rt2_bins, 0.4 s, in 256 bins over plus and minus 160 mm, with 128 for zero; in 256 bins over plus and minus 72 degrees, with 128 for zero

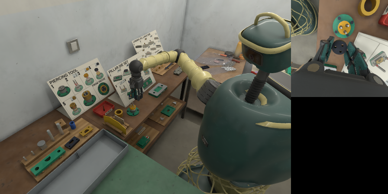R 457 -482 119, -1 0 -100, 65 -76 -1, 42. Base. Camera 605 436 866, -17 -76 -63, -98 22 0

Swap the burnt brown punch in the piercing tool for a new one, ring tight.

0 148 144 127 128 128 128 173 128 128 128
